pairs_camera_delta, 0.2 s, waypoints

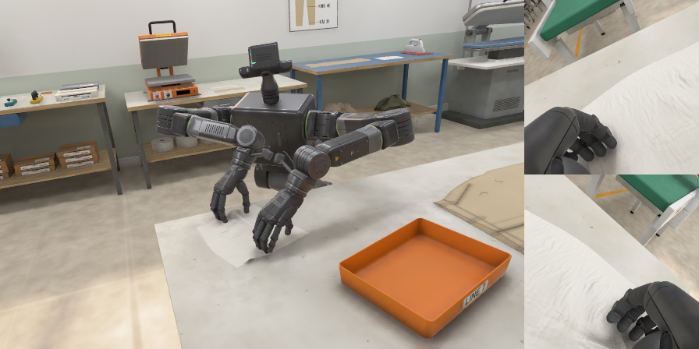R -78 114 1122, 15 94 31, -80 30 -52, 59, tips 15 9 124, 21 85 125, 4 82 124, -14 80 122, -28 86 110. L 27 164 992, -1 87 49, 80 -29 53, 72, tips 15 3 123, 21 -85 126, 4 -84 124, -13 -86 122, -27 -88 109. Camera 1407, -6 -92 -39

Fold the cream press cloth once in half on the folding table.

R: position x=-3 y=+6 z=+0 rotation rx=+0.2 ry=+0.1 rz=-0.3 grip=+10 thumb thumb_x=+0 thumb_y=-1 thumb_z=+0 index index_x=+0 index_y=+2 index_z=+0 middle middle_x=+0 middle_y=+14 middle_z=+0 ring ring_x=+3 ring_y=+14 ring_z=-3 little little_x=+1 little_y=+3 little_z=-1 | L: position x=+1 y=+5 z=+1 rotation rx=+0.4 ry=+0.1 rz=-0.2 grip=-5 thumb thumb_x=+0 thumb_y=-11 thumb_z=+1 index index_x=+0 index_y=-1 index_z=+0 middle middle_x=+0 middle_y=-10 middle_z=+1 ring ring_x=+0 ring_y=-1 ring_z=+0 little little_x=+0 little_y=-1 little_z=+0
